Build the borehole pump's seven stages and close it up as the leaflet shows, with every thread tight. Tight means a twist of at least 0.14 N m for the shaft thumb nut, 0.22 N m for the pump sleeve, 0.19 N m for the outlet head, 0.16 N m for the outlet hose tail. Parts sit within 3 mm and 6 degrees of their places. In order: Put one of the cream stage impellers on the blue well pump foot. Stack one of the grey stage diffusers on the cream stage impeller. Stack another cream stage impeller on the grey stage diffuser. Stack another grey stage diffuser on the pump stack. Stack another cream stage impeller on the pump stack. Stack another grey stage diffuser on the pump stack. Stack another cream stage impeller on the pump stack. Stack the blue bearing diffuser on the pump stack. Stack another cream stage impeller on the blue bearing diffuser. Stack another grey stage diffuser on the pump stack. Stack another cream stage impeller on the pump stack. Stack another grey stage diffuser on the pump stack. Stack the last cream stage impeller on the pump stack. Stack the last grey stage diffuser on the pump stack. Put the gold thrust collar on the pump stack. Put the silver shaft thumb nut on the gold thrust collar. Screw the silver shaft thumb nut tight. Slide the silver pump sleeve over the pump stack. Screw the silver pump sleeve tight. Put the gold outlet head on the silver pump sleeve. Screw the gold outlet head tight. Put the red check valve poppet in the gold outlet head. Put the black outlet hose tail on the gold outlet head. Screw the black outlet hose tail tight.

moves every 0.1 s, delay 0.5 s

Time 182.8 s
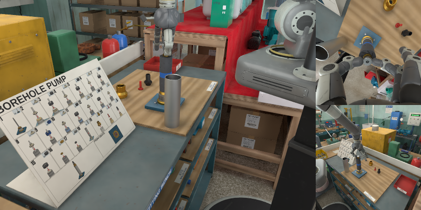C528 R509574503500600503502497600020t500475658i530594677m500518659r470595676e573444459

R498500499500552500500
R499500499500553500500
R499500499500553500500e491504488
R499500499500549500500
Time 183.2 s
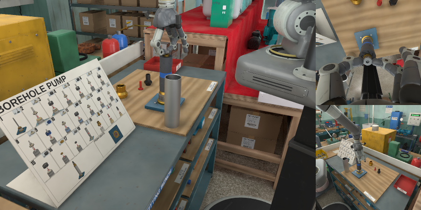C528 R509574502503600502565496576020t500475658i530594677m500519659r470595676e571444456

R499500499500539500500
R499500500500525500500t500504498m500494497
R499500500500511499500t500501500m500499500
Rt500499500m500501500
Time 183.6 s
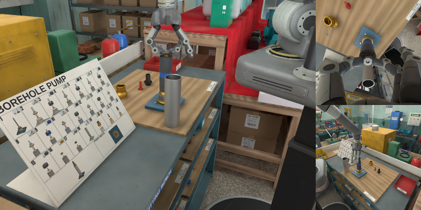C528 R509574501503600499600496495020t500476658i530594677m500519659r470595676e568445453

Rt500497500m500502500
R500500500500493500500t500496500m500503500
R501500500500480500500t500492500i500507497m500507500r500507497
R501500501500467500500t500495500i500517491m500508500r500517491
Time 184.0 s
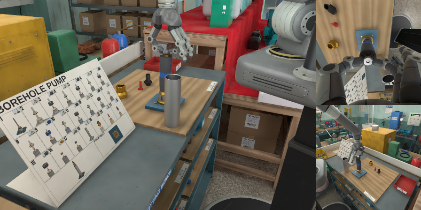C528 R508574501502600497585496448021t500476658i530594677m500519659r470595676e565446449

R501500501500455501500i500517490m500505500r500520487
R500500501500448501500i500516490r500519487
R500499501500447500500i500514490r500513490
R500500501500447500500i500511491r500508493
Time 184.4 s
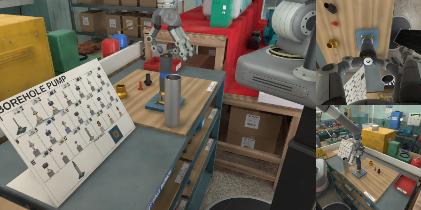C528 R508574501503600497586496449026t500473658i530594677m500522660r470595676e565447449

R500500501500448500500r500503497
R500499500500449500500i500505496r500505496
R499499500500449500500i500505496r500505496
R499500500500450500500i500503497r500504496
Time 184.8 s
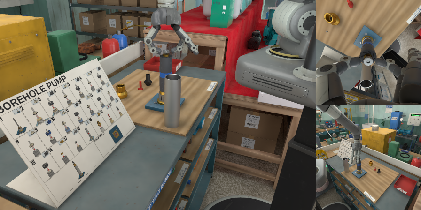C528 R509575501504600500597496522038t500468658i530616665m500529660r470619662e568445453

R499500500500451500500
R500500501500451500500i500501499r500502498
R500500500499452500500i500503497r500503497
R500500500499452500500r500505496
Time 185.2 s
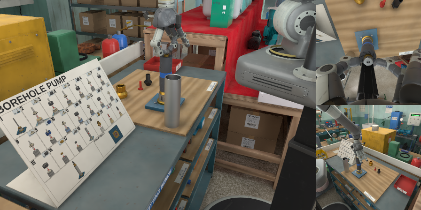C528 R509574502503600503551496586038t500468658i530623659m500529660r470622659e571444456

R499500500500451500500
R500500500500451500500r500502498
R500500500500452500500i500504496
R500500499500452500500
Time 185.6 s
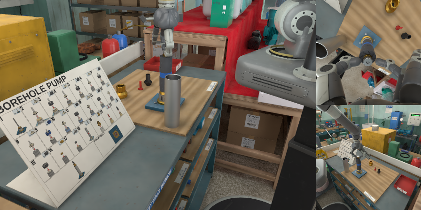C528 R509574502500600504476496597038t500468658i530622659m500529660r470622660e573444459

R500500499500452500500
R500500499500452500500
R500500500500452500500
R500500500500452500500
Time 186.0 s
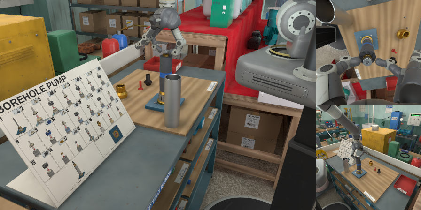C528 R508574503497600503416496554038t500468658i530622659m500529660r470625657e575443462

R500500499500451500500
R501500499500451500500
R501500500500452500500
R501500500500452500500e499501504
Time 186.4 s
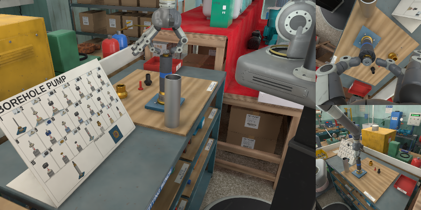C528 R507575502496600500402496482038t500468658i530622659m500529660r470625657e576443465

R501500500500452499500t500501500i500503498m500499500
R500500500500457499500t500510500m500491500
R500500500500464500500t500502500m500498500
R501500500500477500500t500503499i500497502m500495498r500496503
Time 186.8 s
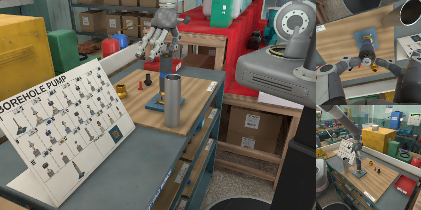C528 R507575501497600498441496419038t500468658i530622659m500529660r470625657e577444468

R501499500500492500500t500498500i500501499m500495500r500499500
Rt500498500m500496500r500501499
R500500500m500496501
Rt500502499i500501500m500498499
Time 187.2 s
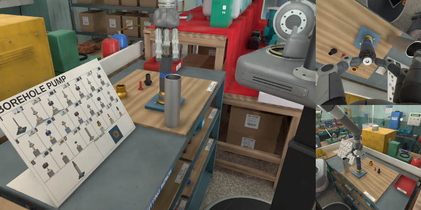C528 R507575501500600496507496400029t500472658i530624658m500525660r470625657e577444470

R500500500500500500500t500506498i500495505m500494497r500496504
R500500500t500509497i500493506m500491495r500493506
Ri500490508m500491496r500493506
R500499500500509500500t500507498i500491507m500490496r500492506
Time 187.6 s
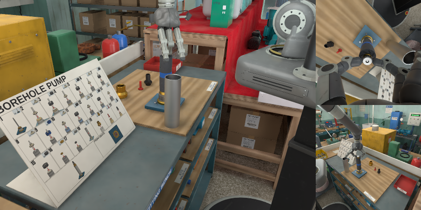C528 R507574501500600496521496402026t500471658i530624657m500520660r470624657e578444471

R500499500500522500500i500494504r500492506
R499500500500534500500t500507498i500497502m500489496r500492506
R500500500500544500500m500489495r500492505
R500500500500548500500r500492505
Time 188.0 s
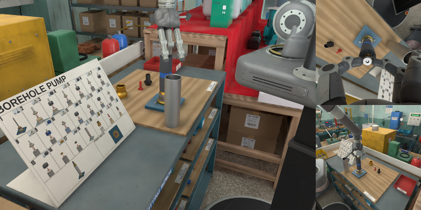C528 R508575501500600496521496402021t500474657i530620661m500518659r470621660e578444471

R500500500500549500500r500492505
R500500500500549500500i500502498r500492504
R500500500500548500500
R500500499500548500500
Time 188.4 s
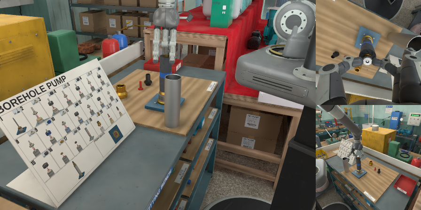C528 R507574501499600497481496402020t500475657i530606672m500518659r470611668e577444470

R500500499500549500500r500495502
R500500499500549500500
R500500499500549500500
R500500499500549500500
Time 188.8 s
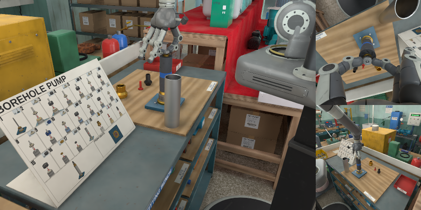C528 R507574502497600498424496435020t500475658i530605672m500518659r470602673e577444467

R500500499500548500500
R500500499501548500500
R499500499501549500500e495501490
R499500498500549500500
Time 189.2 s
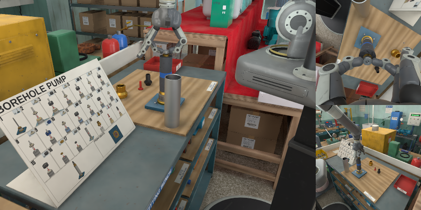C528 R508574503497600501401497515020t500475658i530602674m500518659r470595676e576443465

R499500499500548500500
R499500499500548500500
R499500499501549500500
R499500499501550500500
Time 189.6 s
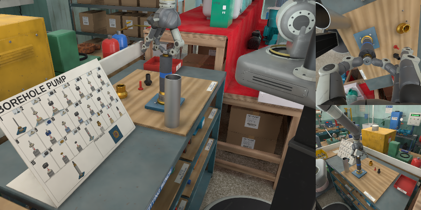C528 R509575503498600503438496578020t500475658i530602674m500518659r470595676e575443462

R499500499500550500500
R499500499500551500500
R499500499500551500500
R499500499500552500500
